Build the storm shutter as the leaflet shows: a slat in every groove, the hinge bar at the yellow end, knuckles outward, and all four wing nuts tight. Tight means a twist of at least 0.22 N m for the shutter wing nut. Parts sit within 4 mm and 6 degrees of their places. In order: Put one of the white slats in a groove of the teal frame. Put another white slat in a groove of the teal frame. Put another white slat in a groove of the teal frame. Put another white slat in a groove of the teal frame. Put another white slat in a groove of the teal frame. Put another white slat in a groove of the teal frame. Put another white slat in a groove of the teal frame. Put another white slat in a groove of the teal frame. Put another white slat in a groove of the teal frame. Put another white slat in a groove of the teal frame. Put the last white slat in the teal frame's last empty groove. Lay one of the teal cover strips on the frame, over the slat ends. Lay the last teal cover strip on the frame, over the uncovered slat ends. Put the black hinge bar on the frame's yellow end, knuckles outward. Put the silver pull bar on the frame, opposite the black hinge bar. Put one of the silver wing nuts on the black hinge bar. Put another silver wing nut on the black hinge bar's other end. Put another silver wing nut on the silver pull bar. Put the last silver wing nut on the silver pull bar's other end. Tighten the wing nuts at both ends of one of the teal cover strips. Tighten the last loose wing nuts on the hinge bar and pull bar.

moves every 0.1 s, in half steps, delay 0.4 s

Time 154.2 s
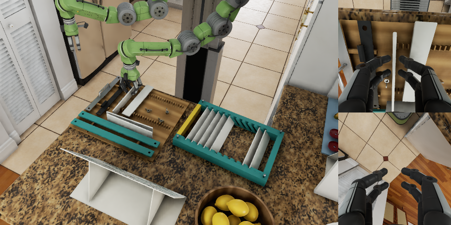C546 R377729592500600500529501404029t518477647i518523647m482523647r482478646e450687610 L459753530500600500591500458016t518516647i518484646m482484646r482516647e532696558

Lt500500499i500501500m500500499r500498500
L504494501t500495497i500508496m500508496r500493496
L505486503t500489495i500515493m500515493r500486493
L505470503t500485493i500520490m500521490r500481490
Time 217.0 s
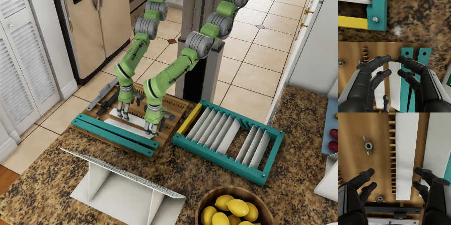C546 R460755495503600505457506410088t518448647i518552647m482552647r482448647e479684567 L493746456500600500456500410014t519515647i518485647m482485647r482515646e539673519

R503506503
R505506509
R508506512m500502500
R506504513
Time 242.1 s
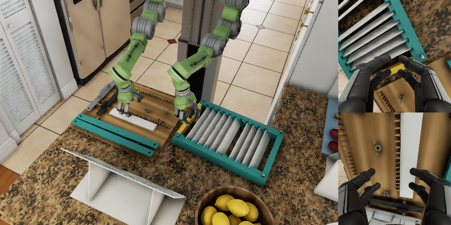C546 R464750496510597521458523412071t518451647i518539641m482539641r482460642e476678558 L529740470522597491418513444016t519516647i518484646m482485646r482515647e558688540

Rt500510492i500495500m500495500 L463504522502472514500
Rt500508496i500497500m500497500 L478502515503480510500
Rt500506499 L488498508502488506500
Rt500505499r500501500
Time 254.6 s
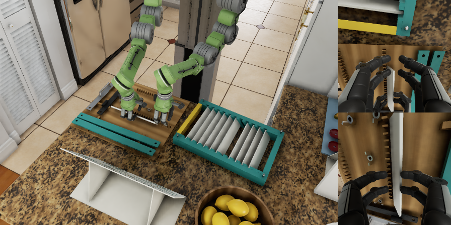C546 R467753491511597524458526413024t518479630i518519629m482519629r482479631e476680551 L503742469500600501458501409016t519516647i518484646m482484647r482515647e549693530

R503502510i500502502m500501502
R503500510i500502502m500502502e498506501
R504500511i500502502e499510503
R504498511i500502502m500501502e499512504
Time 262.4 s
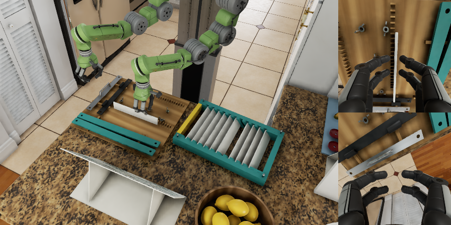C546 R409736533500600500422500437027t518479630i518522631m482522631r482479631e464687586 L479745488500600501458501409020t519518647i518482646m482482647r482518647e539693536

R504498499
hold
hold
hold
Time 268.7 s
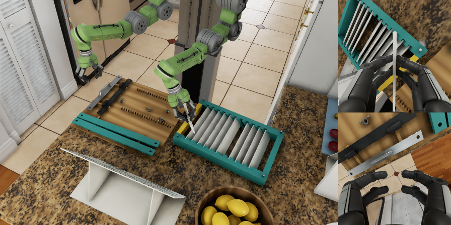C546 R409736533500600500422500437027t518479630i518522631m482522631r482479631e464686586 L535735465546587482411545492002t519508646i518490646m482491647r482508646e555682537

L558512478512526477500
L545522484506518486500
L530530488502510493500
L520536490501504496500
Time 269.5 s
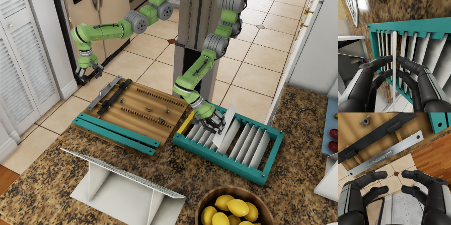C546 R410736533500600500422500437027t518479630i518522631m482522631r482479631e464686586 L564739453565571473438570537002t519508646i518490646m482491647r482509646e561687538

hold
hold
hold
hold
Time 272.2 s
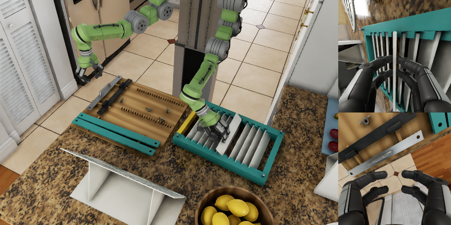C546 R410736533500600500422500437027t518479630i518522631m482522631r482479631e464686586 L569749450562571465440571537003t519509647i518490647m482491647r482510647e564693541

hold
Lt500501500i500499500m500499500r500501500
hold
hold
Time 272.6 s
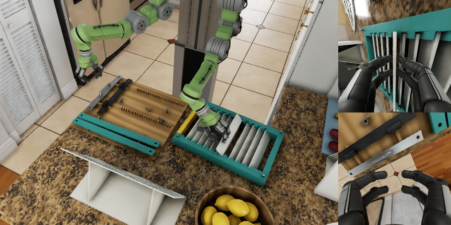C546 R409736533500600500422500437027t518479630i518522631m482522631r482479631e464686586 L569749450562571465440571537007t519511647i518488647m482489647r482511647e564693541

Lt500501500
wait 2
L494490506
L483476512
L474458517
L467448521499498503500t500503500i500497500m500497500r500503500
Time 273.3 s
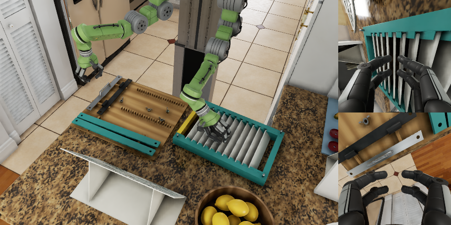C546 R409736533500600500422500437027t518479630i518522631m482522631r482479631e464686586 L569749450562571465440571537011t519513646i518486646m482487647r482513647e564693541

L457456518497490509500t500508500i500492500m500491500r500509500
L449472510493478517500t500513500i500486500m500486500r500514500
L432486503488466529500t500512500i500487500m500487500r500513500
L416494499485456538500
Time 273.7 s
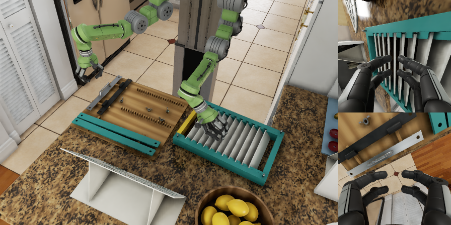C546 R410736533500600500422500437027t518479630i518522631m482522631r482479631e464686586 L566744452562571465440571537012t519514646i518486646m482487647r482513647e564691542

L399498498483444545500
L387498500481436548500r500502500
L379492500484432549500
L377488501487428550500
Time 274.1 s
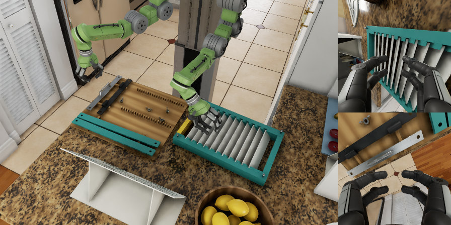C546 R410736533500600500422500437027t518479630i518522631m482522631r482479631e464686586 L554737455557576469427564523036t519526647i518474647m482475647r482525647e559687539

L380488500492428547500
L386494498497428543500
L394496496499432538500
L403500497502436533500
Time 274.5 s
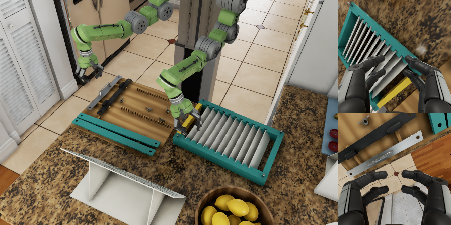C546 R409736533500600500422500437027t518479630i518522631m482522631r482479631e464686586 L529738454540590481409536477043t519529646i518471647m482471647r482529647e550685529

L418502499503446529500
L434508498503454524500
L455522497502466520500
L472536496500478515500
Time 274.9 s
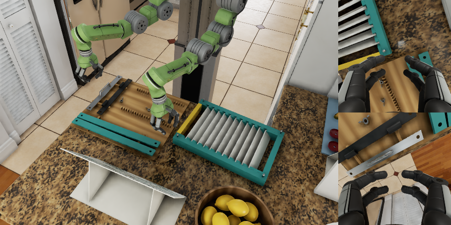C546 R409736533500600500422500437027t518479630i518522631m482522631r482479631e465686586 L500736454516599495432507427043t519529646i518470647m482471647r482530647e537682517

L487546498500490508500
L498548501
L503542503499500503500
L505528503
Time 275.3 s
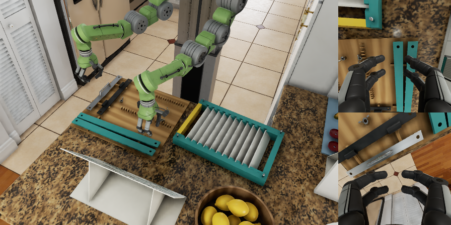C546 R409736533500600500422500437027t518479630i518522631m482522631r482479631e465686586 L486740453502600500457501410043t519529646i518470647m482471647r482530647e534682513

L505512503
hold
hold
hold
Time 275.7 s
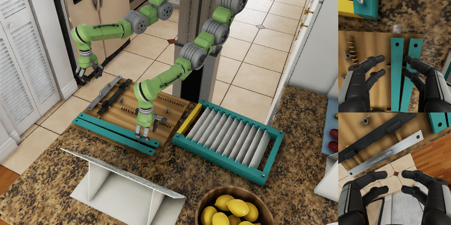C546 R409736533500600500422500437027t518479630i518522631m482522631r482479631e464686586 L485748453500600501459501409043t519529646i518470647m482471647r482530647e534685513

hold
L505498503
hold
hold
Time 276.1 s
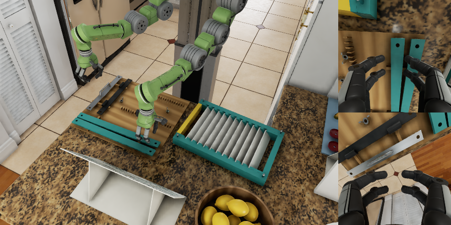C546 R409736533500600500422500437027t518479630i518522631m482522631r482479631e464686586 L485750453500600500459500409043t519529646i518470647m482471647r482530647e534686514

hold
L504510501
L506522500500498500500
L508524498
L506522498e498492494
L504518501e496492495
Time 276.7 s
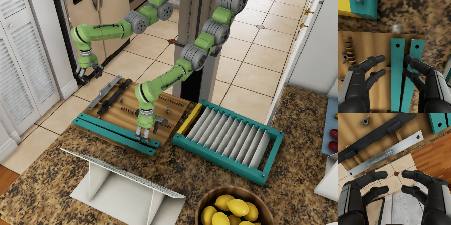C546 R409736533500600500422500437027t518479630i518522631m482522631r482479631e464686586 L485750454500600500459500409043t519529646i518470647m482471647r482530647e534686514

L506516505
L506514506
L506508506500500500500
L504504507
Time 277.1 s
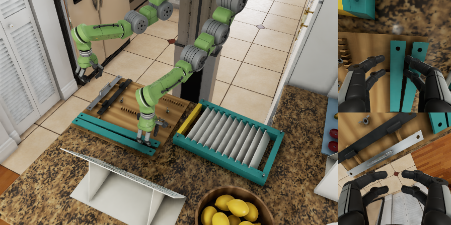C546 R409736533500600500422500437027t518479630i518522631m482522631r482479631e464686586 L486755453500600500460500408043t519529646i518470647m482471647r482530647e534686513

L503500503
hold
Lt500497500i500503500m500503500r500497500
Lt500495500i500505500m500505500r500495500
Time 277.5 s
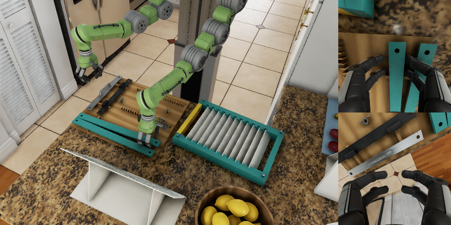C546 R409736533500600500422500437027t518479630i518522631m482522631r482479631e465685586 L486758454500600501460501408043t519529646i518470647m482471647r482529647e535687514

Li500505500m500505500r500495500
Lt500495500i500505500m500505500r500495500
Lt500495500i500505500m500505500r500495500
L503490503t500499500i500501500m500501500r500498500
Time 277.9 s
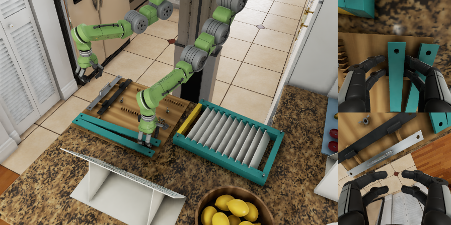C546 R409736533500600500422500437027t518479630i518522631m482522631r482479631e465685586 L486759454500600501460501408040t519528646i518472647m482472647r482528647e535687514

L503480503t500488495i500519493m500519493r500481493
L503470501t500477489i500535483m500534483r500465483
L504464501t500474488i500538480m500537480r500462480
L503458503t500476489i500536482m500535482r500464482
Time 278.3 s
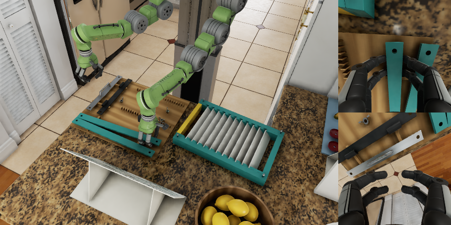C546 R409736533500600500422500437027t518479630i518522631m482522631r482479631e465685586 L486758454500600501460501408031t519523647i518476647m482477647r482524647e535687514

L503458503t499478490i500532484m500535483r500465483
L501468504t500513506i500483508m500485507r500515507
L503478501t500513506m500485507
Lt500511505i500484507m500486506
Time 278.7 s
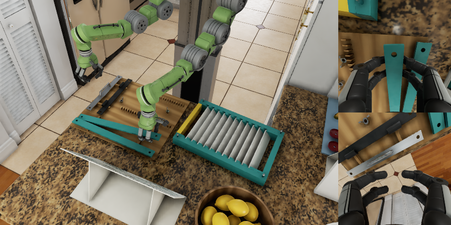C546 R409736533500600500422500437027t518479630i518522631m482522631r482479631e465685586 L486752454500600500460500408000t519508640i518496639m482495639r482506640e535686514

hold
hold
hold
L503506501
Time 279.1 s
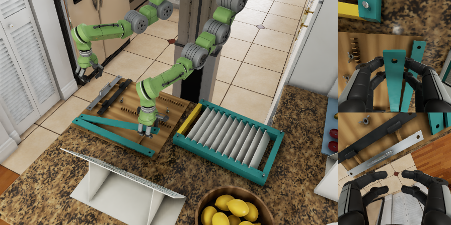C546 R409736533500600500422500437027t518479630i518522631m482522631r482479631e465685586 L486746454500600500460500408021t519519646i518483645m482482646r482518646e535685514

L501516502
L501524502
L502528499
L504528499
L504524501
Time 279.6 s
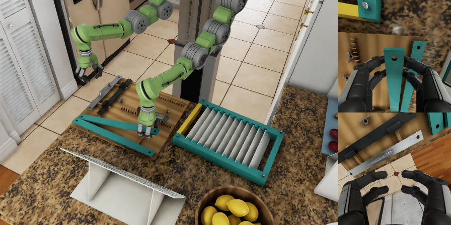C546 R409736533500600500422500437027t518479630i518522631m482522631r482479631e465685586 L486747454500600501460501408024t518520647i518480646m482480647r482520646e535685514

L503518501
L501514504
L501510504
L503510503t500503500i500497500m500497500r500503500
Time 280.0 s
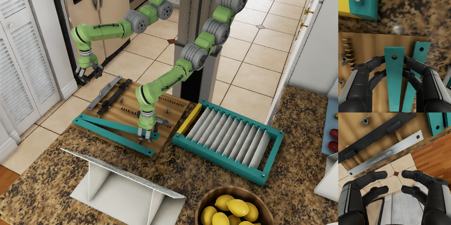C546 R409736533500600500422500437027t518479630i518522631m482522631r482479631e465685586 L486753453500600501460501408024t518520647i518480646m482480647r482520646e535686514

L503506501
L503502501
L503500501t500504500i500496500m500496500r500504500
Lt500503500
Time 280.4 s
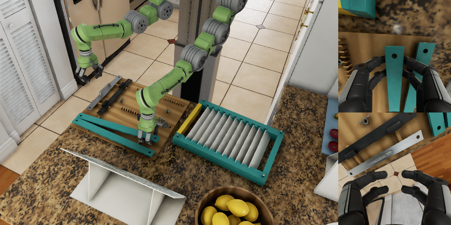C546 R409736533500600500422500437027t518479630i518522631m482522631r482479631e465685586 L486757454500600501460501408024t518520647i518480646m482480647r482520646e535687514

hold
Lt500502500i500498500m500498500r500502500
Lt500504500i500496500m500496500r500504500
L503496501
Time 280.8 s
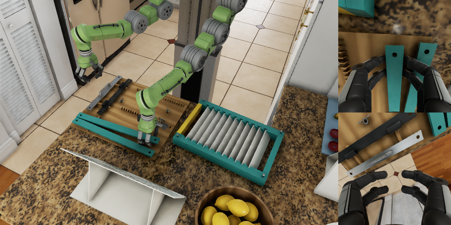C546 R409736533500600500422500437027t518479630i518522631m482522631r482479631e465685586 L486758454500600501460501408031t518524647i518477647m482476647r482524646e534687513

Lr500502500
hold
hold
Lt500497500i500503500m500503500r500497500
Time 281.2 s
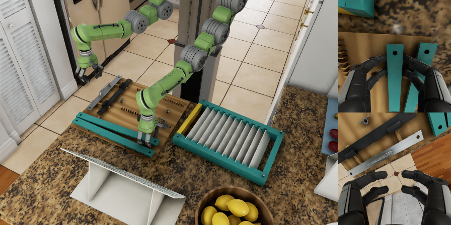C546 R409736533500600500422500437027t518479630i518522631m482522631r482479631e465685586 L486758454500600501460501408039t518528647i518473647m482473647r482527646e534687514

Lt500494500i500505500m500505500r500495500
Li500505500m500505500
Lt500494500i500505500m500505500r500495500
Lt500495500i500505500m500505500r500495500
Lt500499500i500501500m500502500r500499500
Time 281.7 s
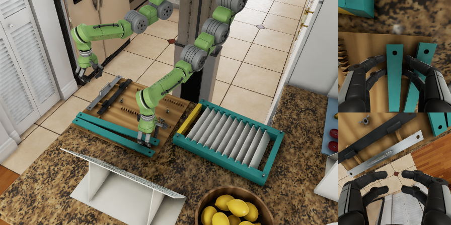C546 R409736533500600500422500437027t518479630i518522631m482522631r482479631e465685586 L486758453500600501460501408040t518528647i518472647m482472647r482528646e534687513

Lt500488496i500518494m500517494r500484495
Lt500478491i500531486m500531486r500470487
L503498503t500476489i500533484m500532484r500468485
L503490503t500479491i500529487m500529487r500471487
L503478503t500481492i500527489m500527489r500473489
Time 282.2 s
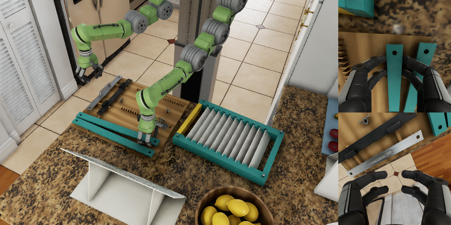C546 R409736533500600500422500437027t518479630i518522631m482522631r482479631e465685586 L486757453500600501460501408031t518523647i518476647m482476647r482524647e534687513

L503468503m500526489r500474489
L503462503
L503458501
L502458499
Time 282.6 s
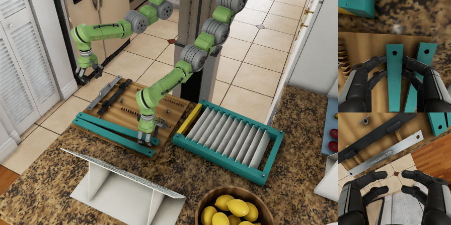C546 R409736533500600500422500437027t518479630i518522631m482522631r482479631e465685586 L486756454500600501460501408028t519521646i518478646m482478646r482522646e535687514

L503468501
L503480501
L503490501
hold
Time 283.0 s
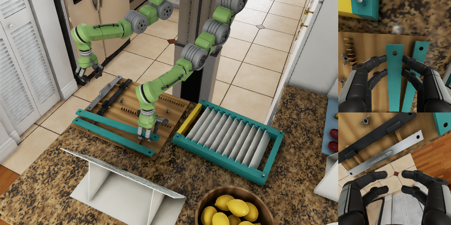C546 R409736533500600500422500437027t518479630i518522631m482522631r482479631e465685586 L486750454500600500460500408028t519521646i518478646m482478646r482522646e535686514

hold
L504484501
L506470500
L517458501
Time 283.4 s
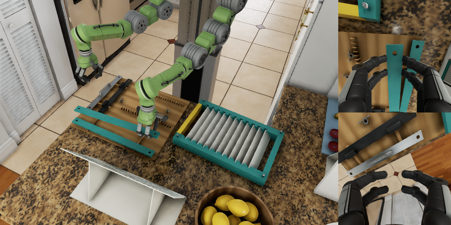C546 R409736533500600500422500437027t518479630i518522631m482522631r482479631e465685586 L486745454500600500460500408028t519521646i518478646m482478646r482522646e535684514

L532456502
L558466505501502502500
L583484510
L605496509503502501500
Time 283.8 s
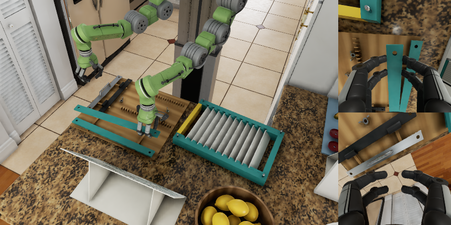C546 R409736533500600500422500437027t518479630i518522631m482522631r482479631e465685586 L486742453500600500460500408028t519521646i518478646m482478646r482522646e535683514

L622498508502504499500
L631498511502504499500
L633496515502504499500
L630498514503504501500
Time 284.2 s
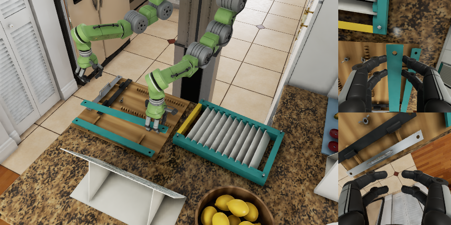C546 R409736533500600500422500437027t518479630i518522631m482522631r482479631e465685586 L497736454499600500459500409028t519521646i518478646m482478646r482522646e542685517

L627502510
L626502508502504499500
L626498507502504499500
L628498506502504499500
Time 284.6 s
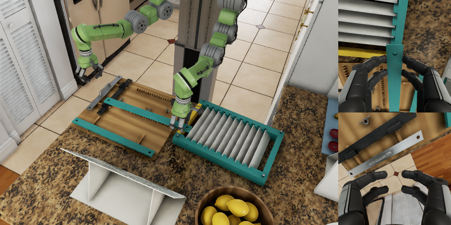C546 R410736533500600500422500437027t518479630i518522631m482522631r482479631e464685586 L524735456499600500457499410028t519521646i518478646m482478646r482522646e557691524

L630500507
L627502510502504499500
L623502510
L621502506502504499500
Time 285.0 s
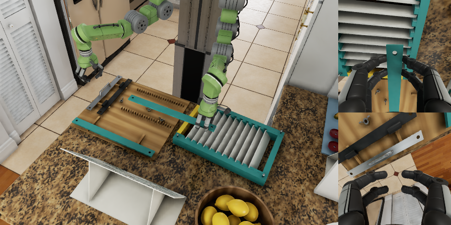C546 R410736533500600500422500437027t518479630i518522631m482522631r482479631e464685586 L554735458497600501454499411028t519521646i518478646m482478646r482522646e571692531

L622502501
L625500505502504499500
L623498510
L617500511501502502500
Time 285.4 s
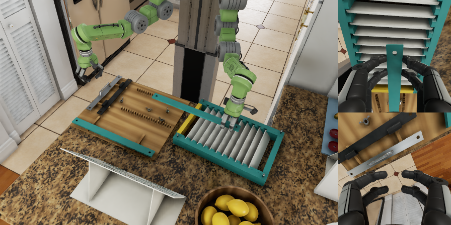C546 R410736533500600500422500437027t518479630i518522631m482522631r482479631e464685586 L578735459497600501452499412028t519521646i518478646m482478646r482522646e578691533

L607502508500502500500
L592502507500504500500
L573504506
L550516505
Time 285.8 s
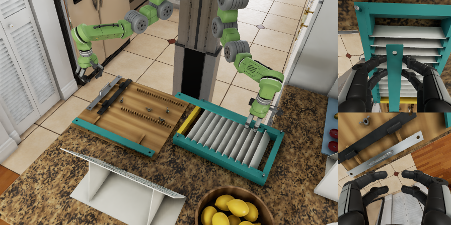C546 R410736533500600500422500437027t518479630i518522631m482522631r482479631e464685586 L604735460496600502450500413028t519521646i518478646m482478646r482522646e586688531

L529528506
L512528505
L501522504
L499510504
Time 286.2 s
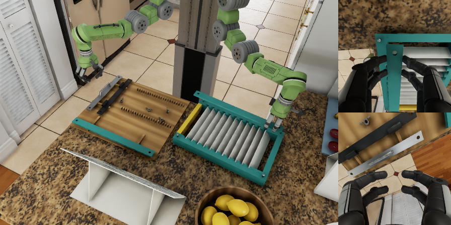C546 R410736533500600500422500437027t518479630i518522631m482522631r482479631e464685586 L624736461495600503448500415028t519521646i518478646m482478646r482522646e595686528

hold
L499498503
hold
L499498503
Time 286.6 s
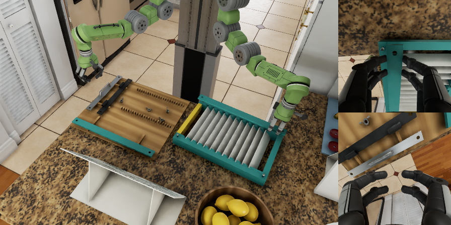C546 R410736533500600500422500437027t518479630i518522631m482522631r482479631e464685586 L628742461496600503448500415028t519521646i518478646m482478646r482522646e596689528

hold
L497496503
hold
L497498503
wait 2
